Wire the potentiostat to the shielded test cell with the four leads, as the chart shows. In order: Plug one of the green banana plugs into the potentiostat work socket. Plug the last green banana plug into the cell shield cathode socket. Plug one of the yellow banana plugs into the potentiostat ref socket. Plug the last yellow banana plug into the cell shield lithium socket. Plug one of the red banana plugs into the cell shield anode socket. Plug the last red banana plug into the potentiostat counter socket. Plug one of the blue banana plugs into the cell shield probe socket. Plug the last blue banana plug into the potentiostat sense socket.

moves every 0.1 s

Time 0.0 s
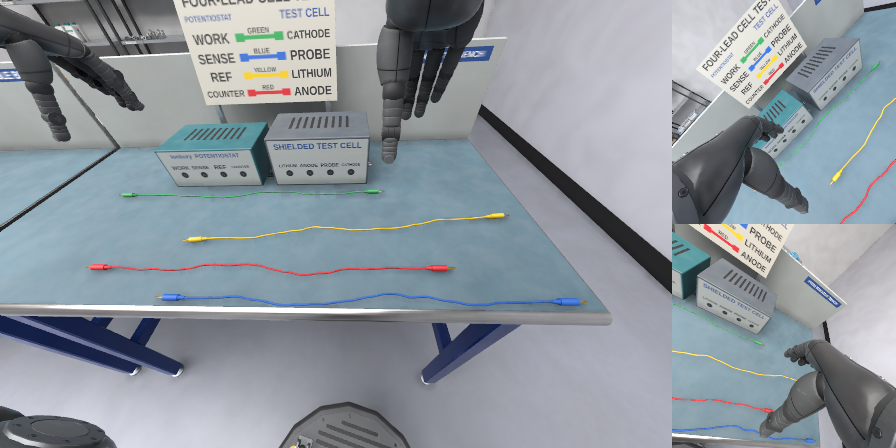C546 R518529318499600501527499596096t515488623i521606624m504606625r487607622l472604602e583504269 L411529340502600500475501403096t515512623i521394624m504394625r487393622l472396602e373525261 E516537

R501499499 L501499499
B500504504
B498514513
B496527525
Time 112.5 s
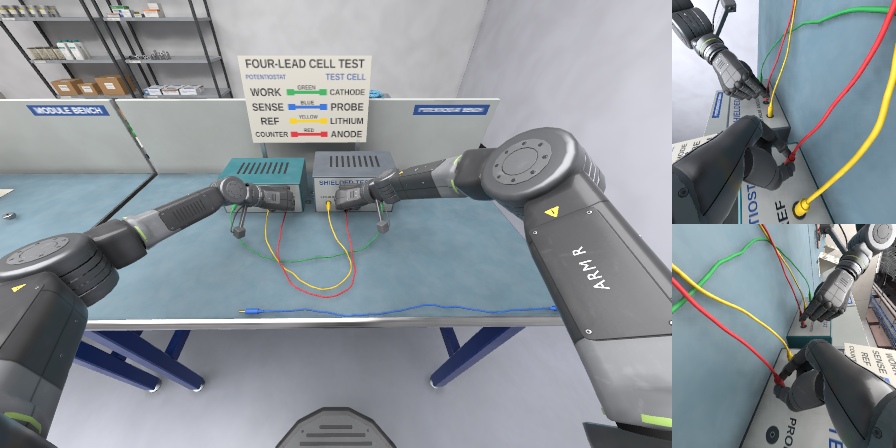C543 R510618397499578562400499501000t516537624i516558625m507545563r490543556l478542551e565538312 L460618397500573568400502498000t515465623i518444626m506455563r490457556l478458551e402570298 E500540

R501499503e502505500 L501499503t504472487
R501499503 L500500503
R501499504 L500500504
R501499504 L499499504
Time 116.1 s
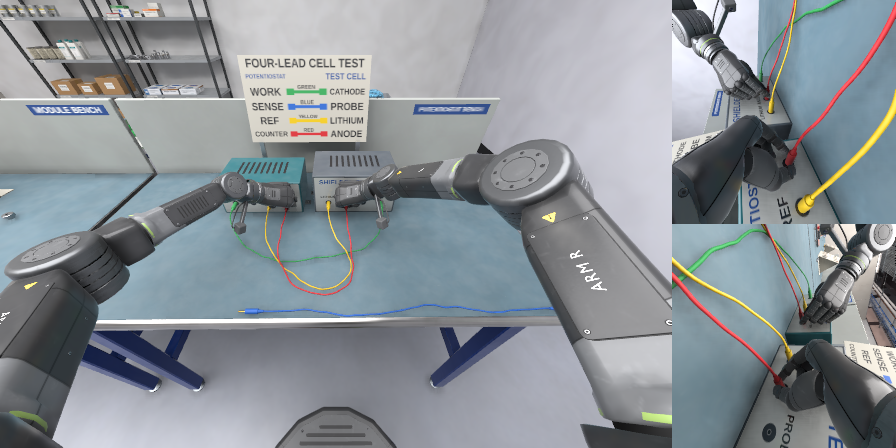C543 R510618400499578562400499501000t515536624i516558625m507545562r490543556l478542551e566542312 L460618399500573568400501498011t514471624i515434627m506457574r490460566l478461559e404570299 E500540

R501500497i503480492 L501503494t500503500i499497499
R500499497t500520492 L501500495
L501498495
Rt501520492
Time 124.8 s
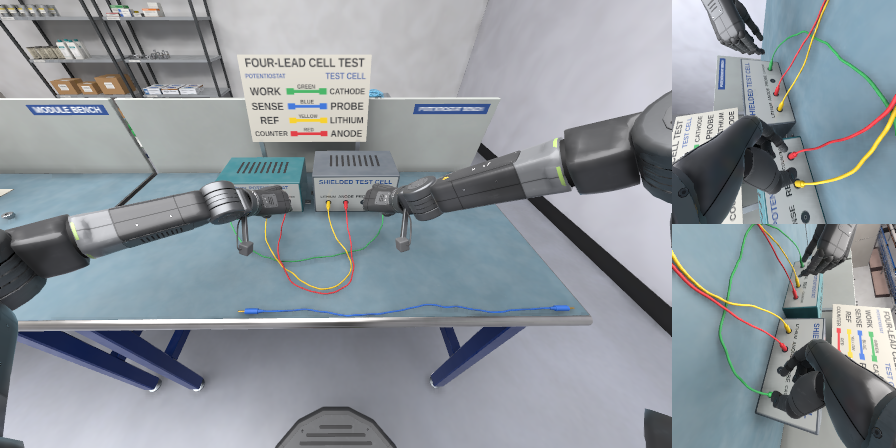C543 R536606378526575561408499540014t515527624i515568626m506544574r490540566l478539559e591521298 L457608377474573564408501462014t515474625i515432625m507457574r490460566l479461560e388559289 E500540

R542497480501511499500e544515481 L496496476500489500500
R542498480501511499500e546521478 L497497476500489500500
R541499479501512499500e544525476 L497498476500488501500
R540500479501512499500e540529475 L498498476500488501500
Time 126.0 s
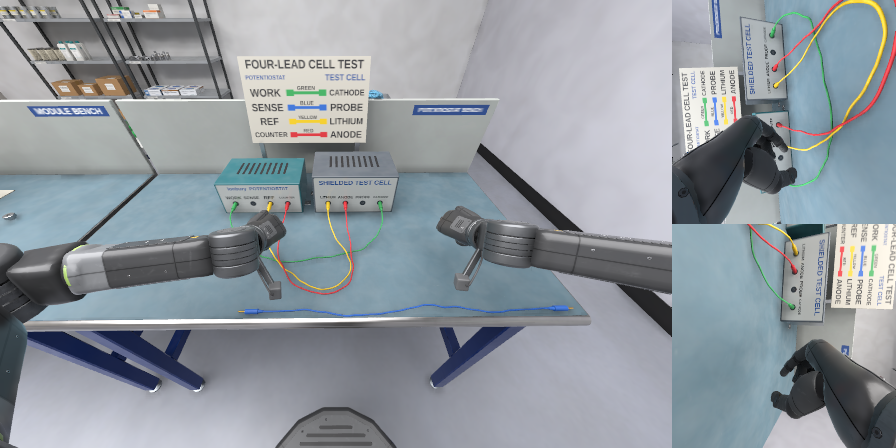C543 R583607353554572543438499579014t515527624i515568626m506544574r490540566l478539559e631546268 L454607349447572545438502422014t515474625i515432625m507457574r490460566l479461560e388565289 E500540

R528504480500511499500 L501503481500488501500
R528504480500511500500 L502504480500488501500
R529505480500511500500 L502505479499488500500
R528506479500511499500 L501507480499489500500
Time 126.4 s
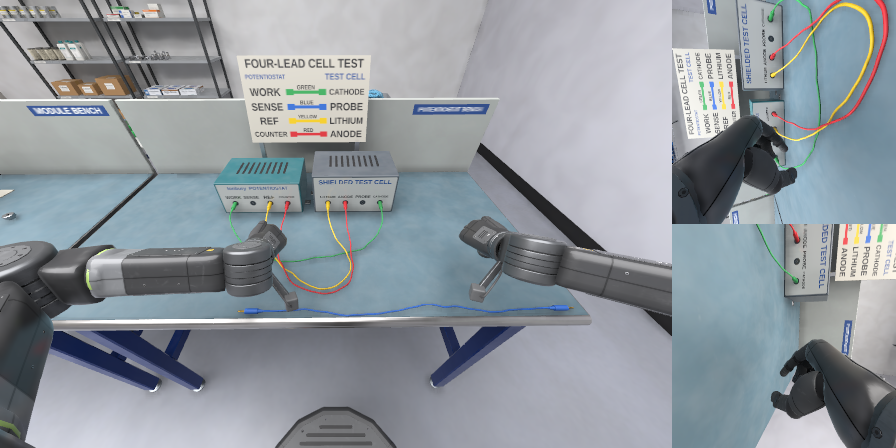C543 R596609345560572534452499588014t515527624i515568626m506544574r490540566l478539559e635550258 L454609340440572535452502412014t515474625i515432625m507457574r490460566l479461560e393568293 E500540

R528506478500511499500 L501508480500489500500
R528506478500511500500 L500509479500488500500
R529507478500511500500 L500509479500488500500e516509509
R529508479500511500500 L501510479499489500500e518488515
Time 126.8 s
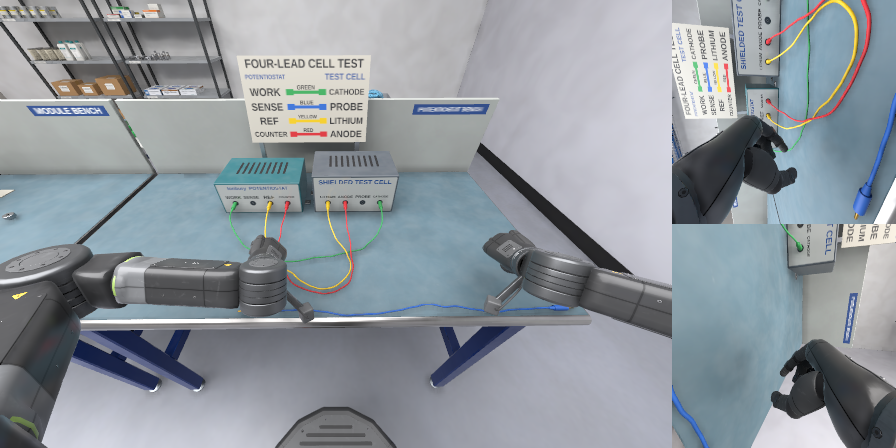C543 R608612335565572524466499594014t515527624i515568626m506544574r490540566l478539559e638553248 L455613331435572524467502406014t515474625i515432625m507457574r490460566l479461560e399573296 E500540

R529509479500511500500 L501511479499489500500e523460523
R528510479499511499500 L500511480500488500500e529452524
R527511478499511499500 L499511481500488501500e533458521
R528511478500511500500 L500512481499488500500e534468517
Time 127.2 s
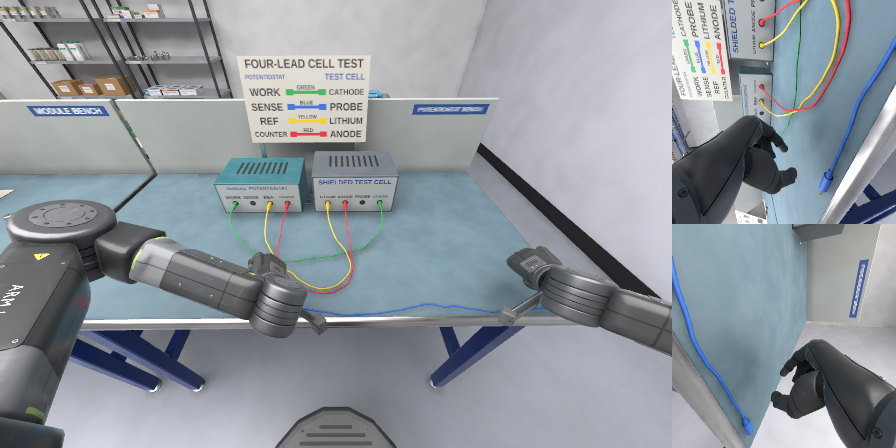C543 R620617326568572513482499598014t515527624i515568626m506544574r490540566l478539559e639556238 L455618323432572513483502401014t515474625i515432625m507457574r490460566l479461560e410557305 E500540

R529511478500511500500 L500512481499488500500e532480513
R528510478500510499500 L500512481500488500500e529487511
R525510479500510499500 L499512482500489500500e527494508
R515506486 L499507489500493500500e515496505
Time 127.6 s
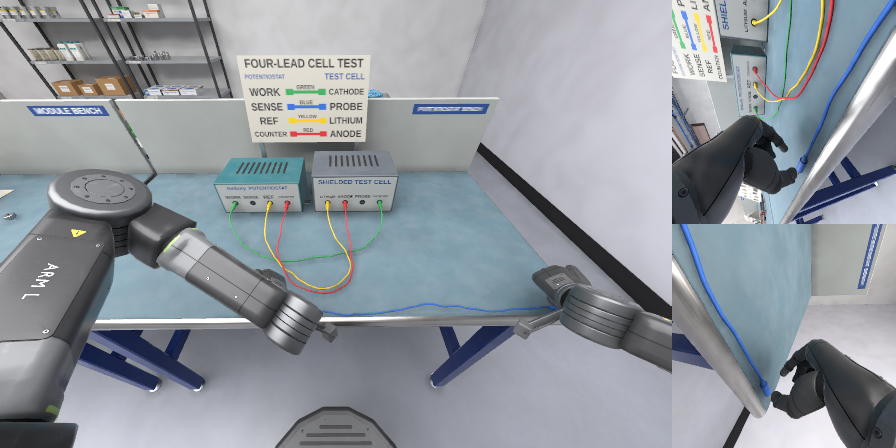C543 R633622317570572503497499600014t515527624i515568626m506544574r490540566l478539559e639558229 L455623314430571502500502400014t515474625i515432625m507457574r490460566l479461560e422550310 E500540

R505501495500502500500 L499502496
hold
L499500500
hold
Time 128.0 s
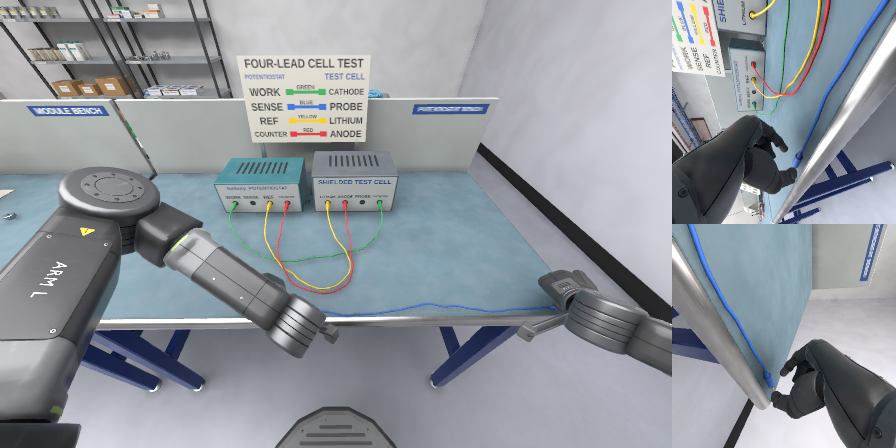C543 R634622315570572501499499600014t515527624i515568626m506544574r490540566l478539559e639558228 L455624313430571500502502400014t515474625i515432625m507457574r490460566l479461560e424550310 E500540

hold
R499499500
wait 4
R498499501 L498501500
hold
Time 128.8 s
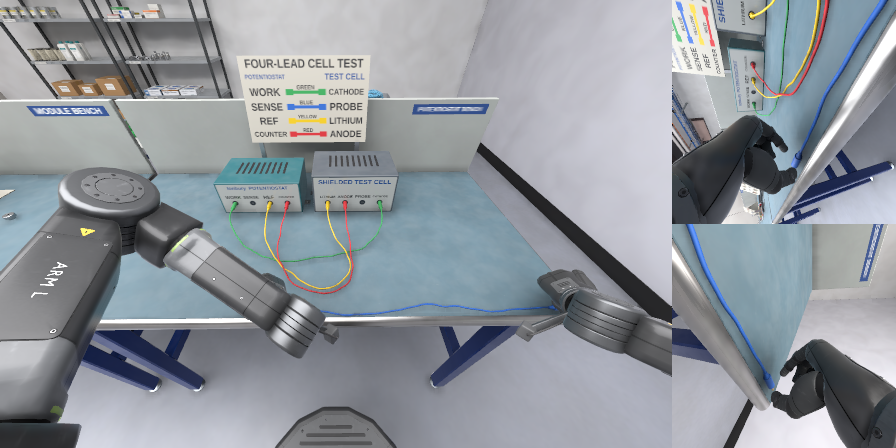C543 R634622316570572502499499600014t515527624i515568626m506544574r490540566l478539559e639558228 L454624313430571500502502400014t515474625i515432625m507457574r490460566l479461560e424550310 E500540

L498500501
hold
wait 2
R498500500t500501500i500498500 L499500499t500498500
R498502500t501507498i501492498m500500499r500500499l501500499 L498501499t500494498i500504499l500500499e502495501
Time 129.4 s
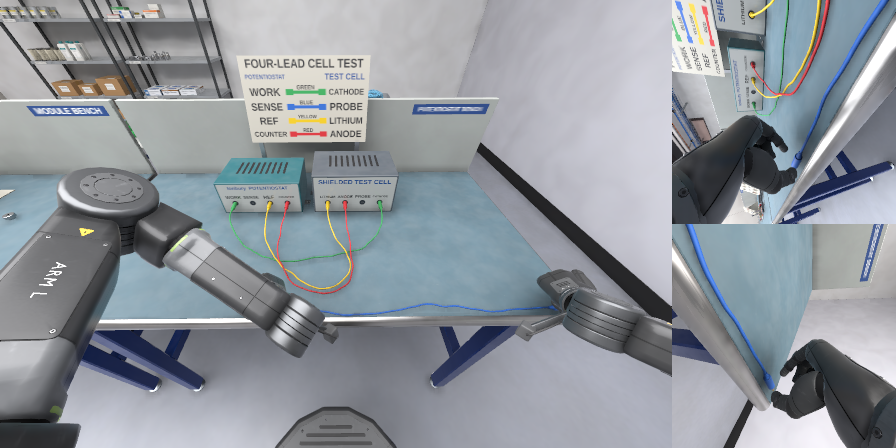C543 R634623316570572501499499600014t515527624i515567626m506544574r490540566l478539559e639558229 L454624314430572500502502400014t515473625i515432625m507457574r490460566l479461560e423550310 E500540

R497504500t500502500i500497500m500500501r500499500l501500500 L498503498t500499500i499500500l501500500e506495501
R498504501t500499500i500501500m500500501r500500501 L498503498t500497500i500502500e508495501
R498504501i499503501r500500501 L499503499t501492498i501507498m500500498r500499498l500499498e507493502
R499504500e500498504 L499503499t500501500i500500501m499500501r500500501l500499500e506495502
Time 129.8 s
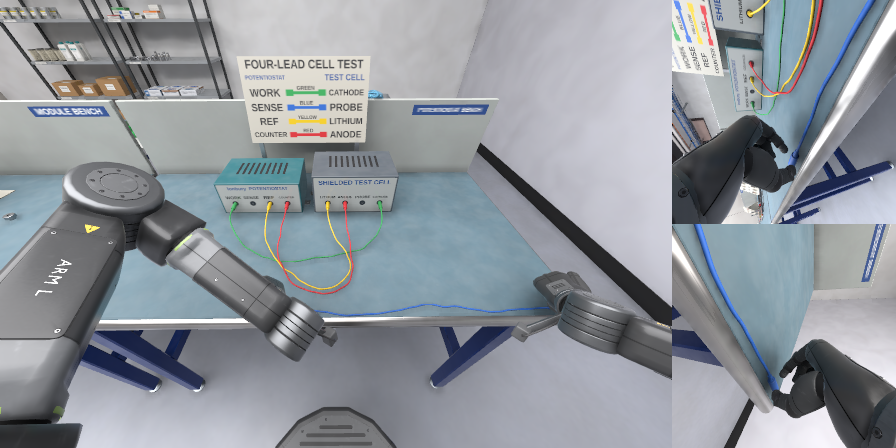C543 R633625316570572501499499600011t515528624i515565625m506544575r490540566l479539559e639558230 L454626313430571500502502400007t515468624i516436624m507457573r490460565l479461559e426548311 E500540

R498503499 L499503499i499499501r500500501l500500501e508496501
R498503500 L499503500i499497501e507495501
R498504501 L499504500e507496501
R499504500 L499503500e504498501
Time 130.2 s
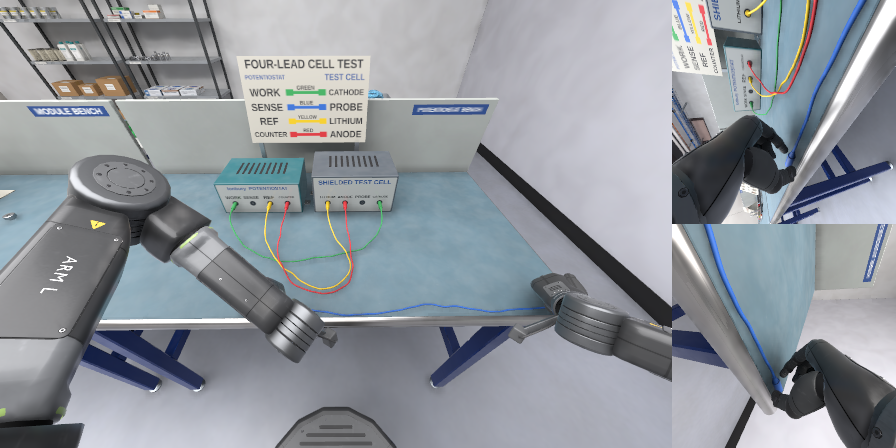C543 R633627316570572502499499600012t515528624i515566626m506544575r490540566l479539559e639557232 L454627313430571500502502400011t515471624i515434625m506457574r490460566l479461560e429546311 E500540

R500503500 L499503500e502500501
hold
R500500499
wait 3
Rt500504501i501494500 Lt500495500i500504500
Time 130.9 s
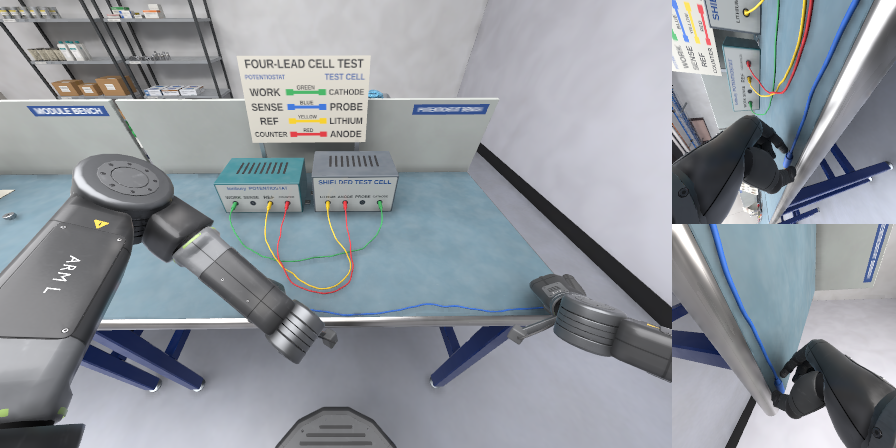C543 R633627316570572502498499600012t515528624i515566626m506544575r490540566l479539559e639557233 L454628313430571500502502400011t515472624i515434625m506457574r490460566l479461560e429546311 E500540

R501500500 L499499500
Rt500504500i501493499 Li500505500
Rt500506500i501492500 Lt500496500i500505500
Ri501493500 Li500505500
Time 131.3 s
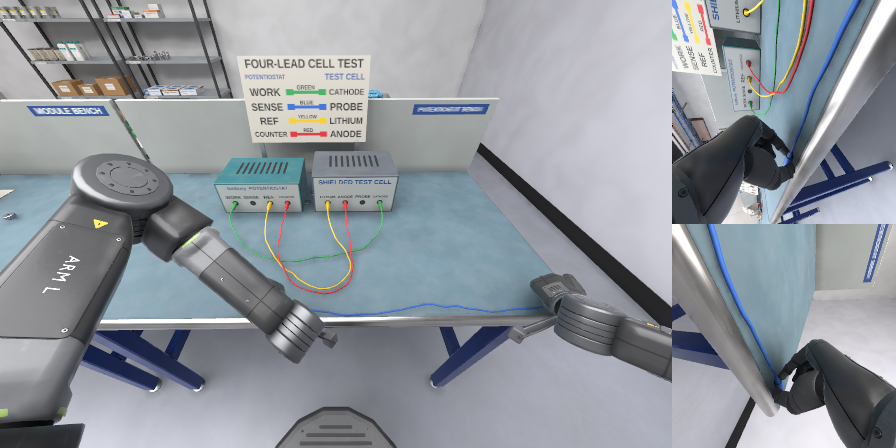C543 R633627317570572502498499600005t515532625i515561626m506544575r490540566l479539559e639557232 L454628313430571500502502400004t515466624i515438626m506457574r490460566l479461560e429546311 E500540

Rt500505500i501492500 Lt500497500i501506500
Rt500503499i501493498 Lt501500500i500502499
Rt501509497i502487495m500500498r500500498l500500499 Lt501494498i501508497m500500499r500500499l500500499
Rt502516494i503482492m500500497r500500497l500500497 Lt501487496i502513495m500500497r500500497l500500497
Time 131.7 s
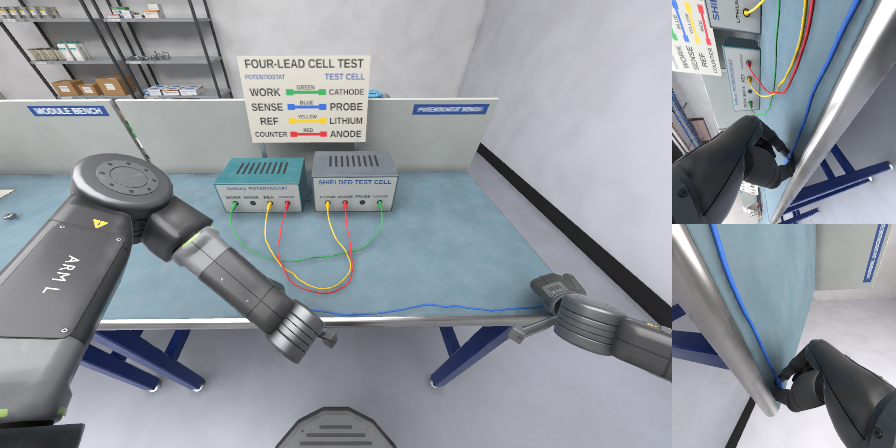C543 R633627317570572502498499600001t514534625i516557627m506544574r490540566l479539559e639557232 L454628313430571500502502400002t515466624i516441625m506456574r490460566l479461560e429546311 E500540

Rt503519493i504481492m500500497r500500497 Li502511496l501500497
Rt503519493i504480492m500500497r500500497l501500497 Lt501493498i501506498m500500497r500500497
Rt502518494m500500497r500500497 Lm500500497r500500497l501499497
Ri500479492m500500497r500500497l501501498 L499500500i501507498m500500497r500500497
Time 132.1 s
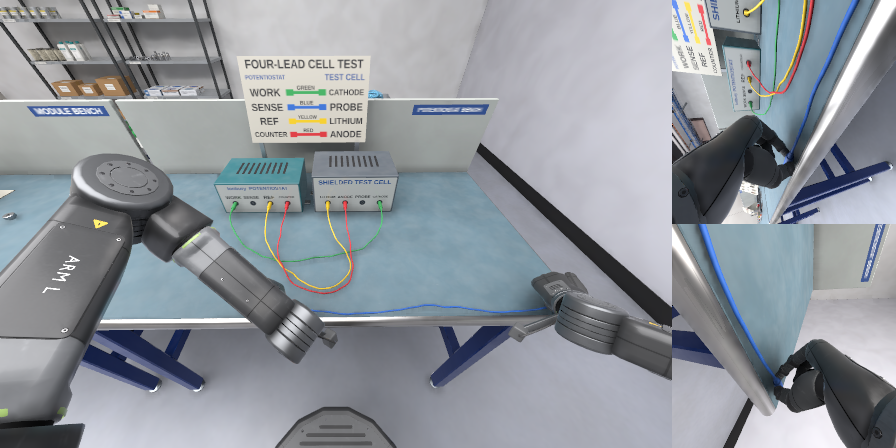C543 R634626317570571503499498600000t513536624i522556626m506544570r490540562l479539556e639557233 L454628313430572500502502400001t515465624i516441625m506456571r490460562l479461556e429546312 E500540

Rt505517494m500500497r500500497l500500498 Lm500500497r500500497l500500498
Rt508518494m500500497l500500498 Lm500500497r500500497l500500498
Rt505517494m500500497r500501497l500500498
Lm500500497r500499498l500499498
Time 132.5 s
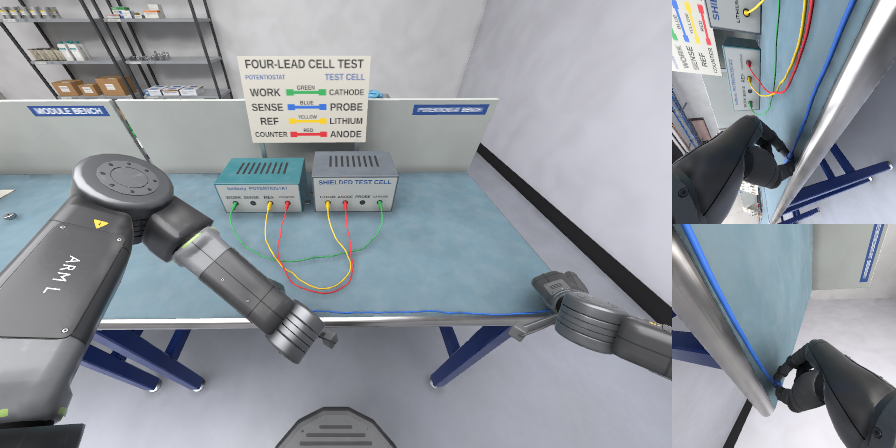C543 R634626317570571503499497600000t511536624i523554626m506544566r490540559l479540553e639557232 L454628313430571500502502400001t515465624i516441625m506456567r491460559l479460553e429546312 E500540

Rm500500497l500501498
Lm500500497r499499499l500499499
Ri496483492m500501498r499501499l500501499
hold
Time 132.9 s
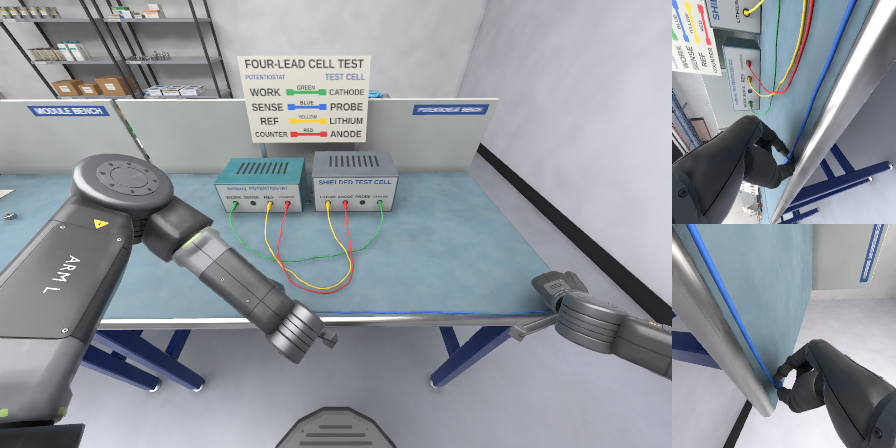C543 R634626317570571503499497600000t508537623i523553626m506544563r490541557l479541551e639557232 L454628313430571500502502400001t515465624i516441625m506456564r490459557l479459552e429546312 E500540

Lr500498499
Rt508515495r500501499l500501500
Rt504507498i498493497
R500504497t501500500i501500500r500499500l500499500
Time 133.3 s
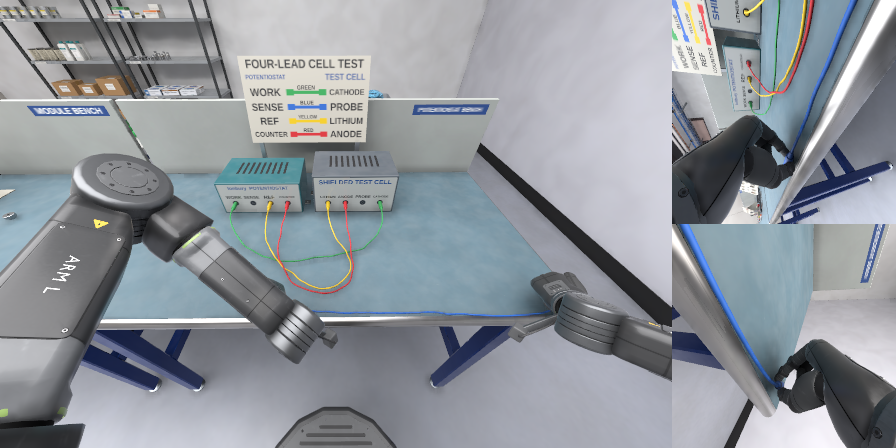C543 R633626317570571503498498600000t508536623i521554626m506545563r490542556l478542551e639557232 L454628313430572500502502400001t515465624i516442625m506456564r490457557l478459552e430546311 E500540

Rt500499500i501501500r500499501l500499500
Ri501501500
Rt500499500i501502500
Rt501497500i501505500m500500501r500500501l501500501
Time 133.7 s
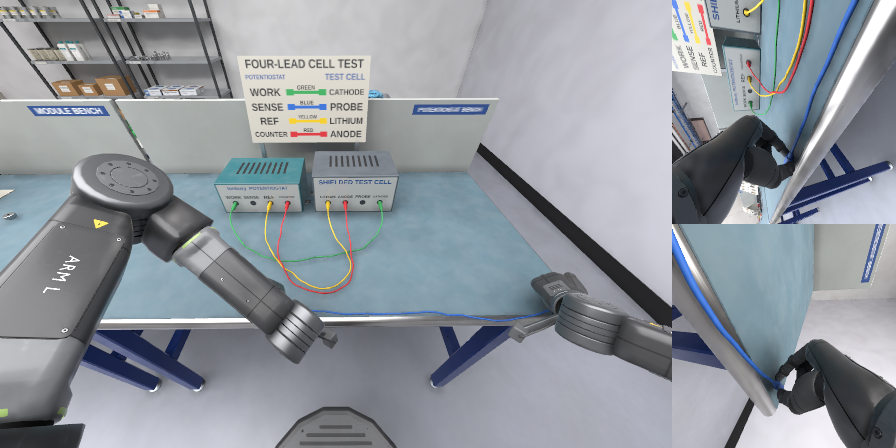C543 R633626317570572502498498600001t508534624i521555626m506545563r490541557l478541551e639557232 L454628313430571500502502400001t515465624i516442625m506456564r490457557l478459552e429546311 E500540

Rt504491500i499514499m500499505r500500502l501500503
Rt505493501i497516500m500500506r500499506l501499503
Rt505496501i494516500m500500506r500499504l501498506
Ri495512500m500500506l500499504
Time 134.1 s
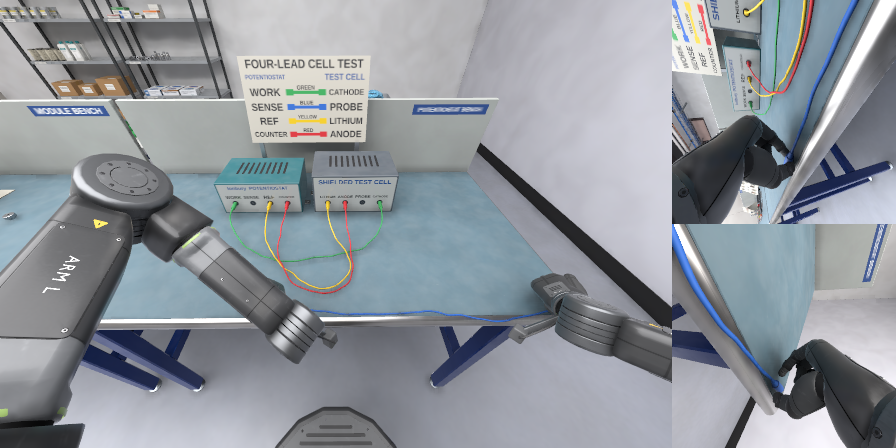C543 R633627316570572502499499600015t513526624i517568625m506544569r490540562l479539555e639557232 L454628313430571500502502400001t515465624i516442625m506456564r490457557l478459552e429546312 E500540

Rt502500500i495507500m500499505r500500502l500500504
Ri497499501r500500502l500500502
Rt501500500i500494501r500500502
Ri501492500m500500501r500500502
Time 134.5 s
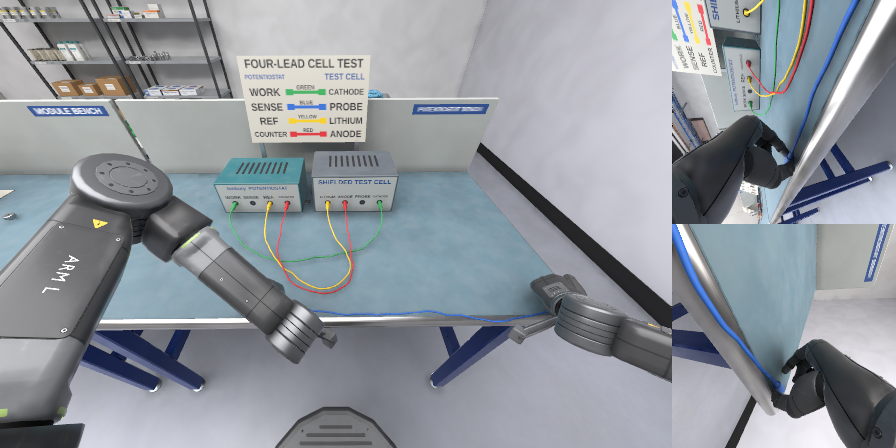C543 R633627316570572501499499600016t514527624i514572626m506543574r490540564l478539559e639557232 L454628313430571500502502400001t515465624i516442625m506456564r490457557l478459552e429546311 E500540

Rr500500502
R499499498501496500500
R499499497502492500500
R499499495502491500500 Lt501492497m500499500
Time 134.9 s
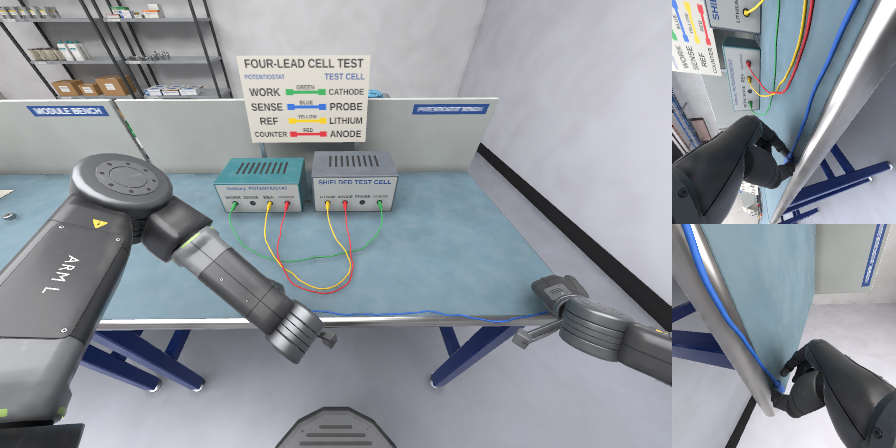C543 R633627316569572506493498600013t515527624i515567625m506543574r490540566l478539559e639557229 L454628313430571500502502400001t515465624i516442625m506456564r490457557l478459552e429546311 E500540

R499499495502491500500 Lt501492498i501506498
R499499495502490500500
R499499496502491501500 Lt501493498
R499499498501494500500
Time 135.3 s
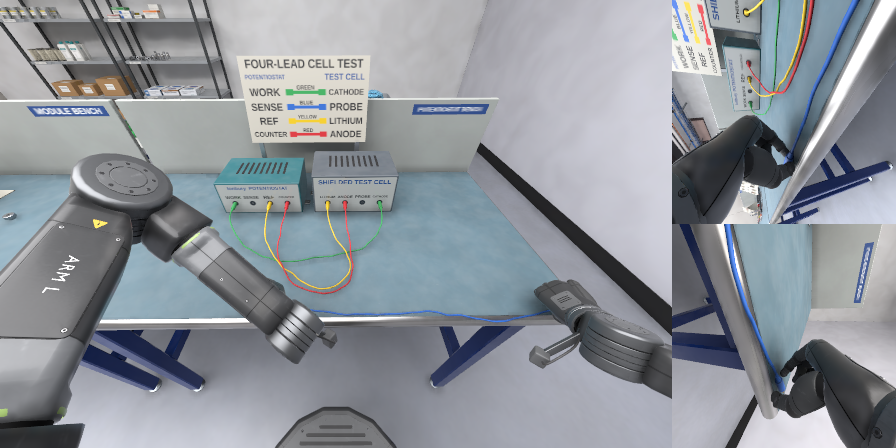C543 R633627314567572517480495598013t515527624i515567625m506543574r490540566l478539559e638557220 L454628313430571500502502400001t515465624i516441625m506455564r490457557l478459552e429546311 E500540

hold
hold
R500499500
hold
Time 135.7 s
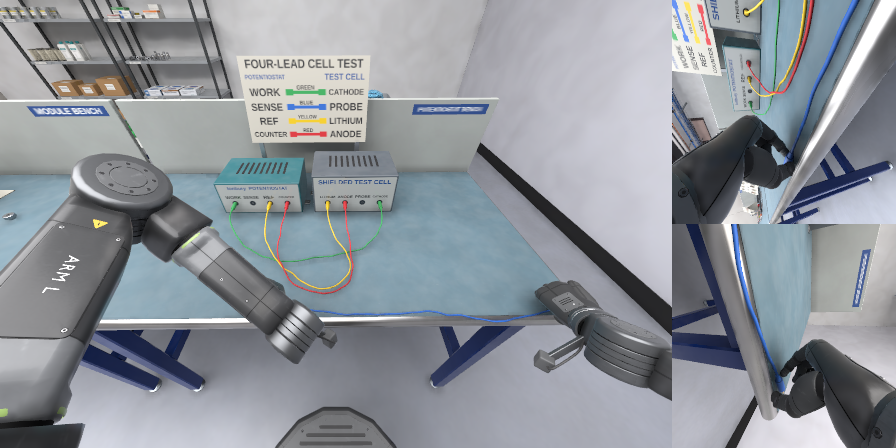C543 R633627314567571519478495597013t515527624i515567625m506543574r490540566l478539559e638557219 L454628313430571500502502400001t515465624i516441625m506455564r490457557l478459552e429546311 E500540

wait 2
R499499501t500505500i500496500
R498500501
R498500501t500505500i500496500
Rt500505500i500495500
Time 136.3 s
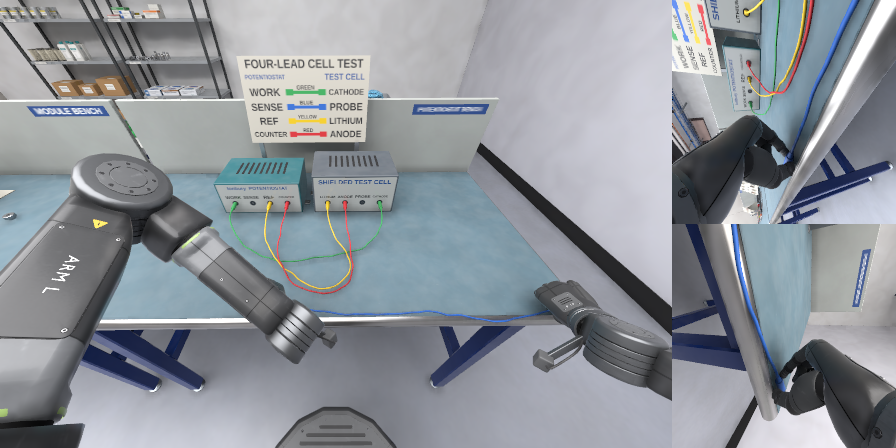C543 R633627314567571519478495597007t515531625i515564625m506543574r490540566l478539559e638557220 L454628313430571500502502400001t515465624i516441625m506455564r490457557l478459552e429546311 E500540

Rt500505500
Rt500505500i501495500
Rt500505500i501494500
Rt500501499i500497499
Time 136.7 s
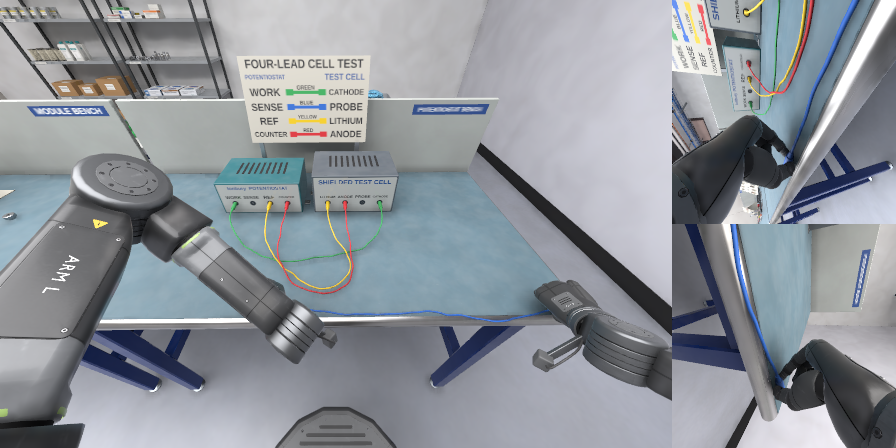C543 R633627315567571519478495597001t515536625i515561626m506543574r490540566l478539559e638557220 L454628313430571500502502400001t515465624i516441625m506455564r490457557l478459552e429546311 E500540

Rt501506497i501493497m500500499r500500499
Rt501512496i502488496m500500497r500500497l501500497
Rt501508498i501492498
Rt501506498i501493498m500500497r500500497
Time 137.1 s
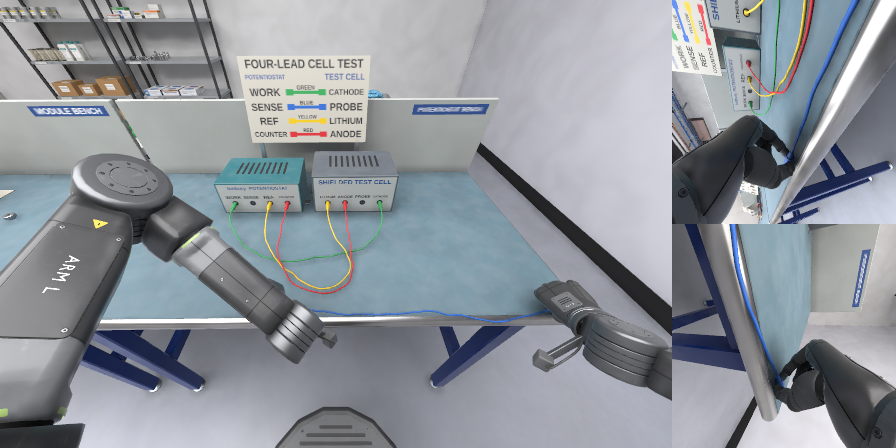C543 R633627315567571519478495597000t515536624i516559626m506544572r490540563l479539557e638557220 L454628313430571500502502400001t515465624i516441625m506455564r490457557l478459552e429546311 E500540

Rt501508497i501492497m500500497r500500497l501501498
Rt501510497i502490497m500500497l501501498
Rt501511497i502489496m500500497r500500497l500500498
Rt501512496i502487495m500500497l500500498
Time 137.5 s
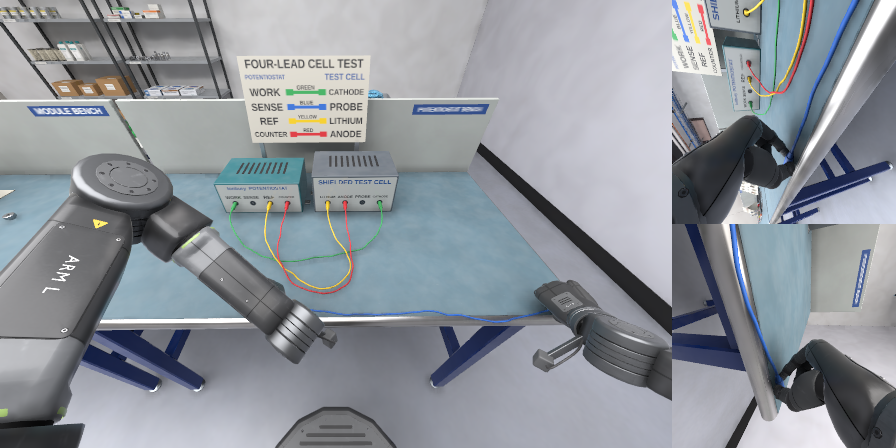C543 R633627314567571519478495597000t515537624i516559625m507544568r490540560l479540554e638557220 L454628313430571500502502400001t515465624i516441625m506455564r490457557l478459552e429546311 E500540

Rt501513496i502486495m500500497r500501497l500500498
Rt501512496i502487496m500500497l500501498 Le496504500
Rt501514495i502486495m500500497 Le490513499
Rt502515495i503485495r500501499l500501499 Le488518498
